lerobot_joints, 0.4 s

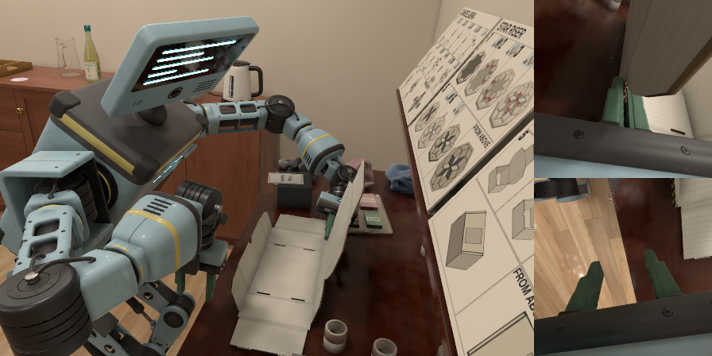R joints 132 63 -89 141 101 -93 -12, 339 -238 86, -7 0 -100, 100 1 -7, 50. L joints 130 36 -122 78 5 53 -94, 586 88 57, -9 -93 -36, -97 0 24, 2. Torso joints 281. Base. Camera 609 -873 669, -18 88 -43, 98 22 4
{"right_j1.pos": 131.8, "right_j2.pos": 62.5, "right_j3.pos": -89.1, "right_j4.pos": 141.1, "right_j5.pos": 101.2, "right_j6.pos": -92.6, "right_j7.pos": -11.6, "right_grip.pos": 45, "left_j1.pos": 130.1, "left_j2.pos": 36.0, "left_j3.pos": -122.3, "left_j4.pos": 77.8, "left_j5.pos": 5.1, "left_j6.pos": 52.6, "left_j7.pos": -94.0, "left_grip.pos": 2, "t1.pos": 281.4, "forward.pos": 0.0, "left.pos": 0.0, "turn_left.pos": 0.0}

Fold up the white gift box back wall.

{"right_j1.pos": 130.9, "right_j2.pos": 59.4, "right_j3.pos": -89.4, "right_j4.pos": 140.7, "right_j5.pos": 100.3, "right_j6.pos": -91.8, "right_j7.pos": -9.1, "right_grip.pos": 60, "left_j1.pos": 130.0, "left_j2.pos": 36.1, "left_j3.pos": -122.2, "left_j4.pos": 78.0, "left_j5.pos": 5.0, "left_j6.pos": 52.3, "left_j7.pos": -94.3, "left_grip.pos": 0, "t1.pos": 281.3, "forward.pos": -0.1, "left.pos": 0.0, "turn_left.pos": 0.0}
